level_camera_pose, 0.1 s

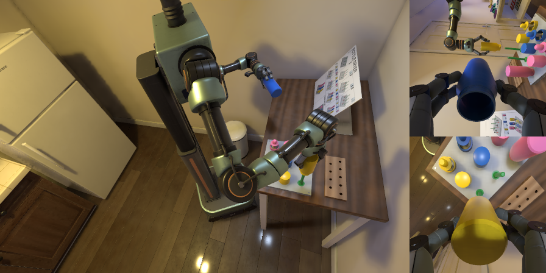R 240 755 401, 0 100 0, 90 0 43, 48, tips 0 -32 145, 12 33 147, -12 33 146. L 172 696 839, 23 0 -97, 0 100 0, 48, tips 0 33 145, 12 -31 147, -12 -33 146. Base. Camera 994, -18 77 61, 97 23 0
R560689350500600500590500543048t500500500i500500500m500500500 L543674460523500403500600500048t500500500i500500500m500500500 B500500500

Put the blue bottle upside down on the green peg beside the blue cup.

R560689350500600500590500543033t500516496i500487497m500486497 L543674460523500403500600500033t500483496i500514497m500515497 B499500513
